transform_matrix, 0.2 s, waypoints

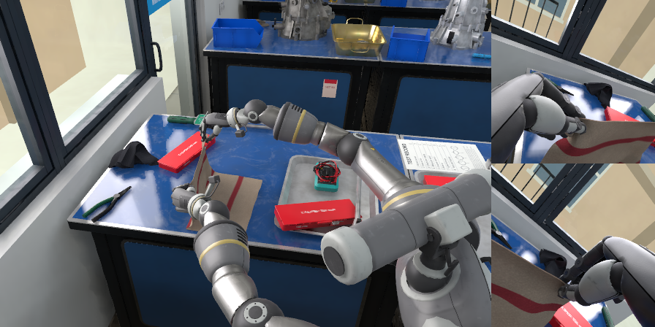R 834 -575 171, 45 -5 -89, 89 -8 46, 0, tips 14 30 106, 21 41 105, 5 41 105, -9 36 47, -18 35 42. L 820 -342 150, 11 -92 -37, -99 -11 -2, 0, tips 11 -33 106, 18 -43 106, 4 -41 106, -10 -38 103, -23 -40 92. Camera 502 497 845, 15 -81 -57, -98 -18 0
right matrix: 0.092 0.887 0.453 0.834 0.996 -0.079 -0.048 -0.575 -0.007 0.456 -0.890 0.171; gripper: 0.000; thumb: 0.014 0.030 0.106; index: 0.021 0.041 0.105; middle: 0.005 0.041 0.105; ring: -0.009 0.036 0.047; little: -0.018 0.035 0.042
left matrix: 0.025 -0.994 0.108 0.820 -0.372 -0.109 -0.922 -0.342 0.928 -0.017 -0.372 0.150; gripper: 0.000; thumb: 0.011 -0.033 0.106; index: 0.018 -0.043 0.106; middle: 0.004 -0.041 0.106; ring: -0.010 -0.038 0.103; little: -0.023 -0.040 0.092

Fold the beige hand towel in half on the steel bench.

right matrix: 0.087 0.899 0.429 0.809 0.996 -0.079 -0.038 -0.574 0.000 0.430 -0.903 0.157; thumb: 0.014 0.047 0.100; index: 0.018 0.034 0.103; middle: 0.004 0.035 0.102; ring: -0.009 0.036 0.046
left matrix: 0.003 -0.994 0.108 0.812 -0.455 -0.097 -0.885 -0.340 0.890 -0.047 -0.453 0.143; thumb: 0.014 -0.053 0.099; index: 0.017 -0.032 0.101; middle: 0.004 -0.037 0.103
